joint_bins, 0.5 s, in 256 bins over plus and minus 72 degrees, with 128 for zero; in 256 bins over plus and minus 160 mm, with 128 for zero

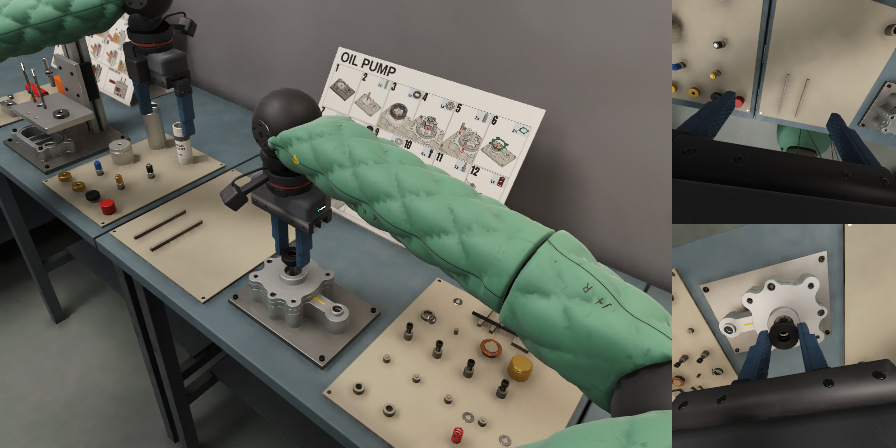R joints 96 28 -87 111 -84 93 -96, 666 32 886, 0 0 -100, 0 100 0, 32. L joints 96 62 -77 110 99 -106 50, 699 361 982, -1 0 -100, 0 -100 0, 110. Torso joints 462. Base. Camera 251 -380 1388, 62 50 -61, 64 -77 3

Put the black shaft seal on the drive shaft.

127 128 127 128 127 127 128 3 128 128 128 128 128 128 128 255 128 128 128 128
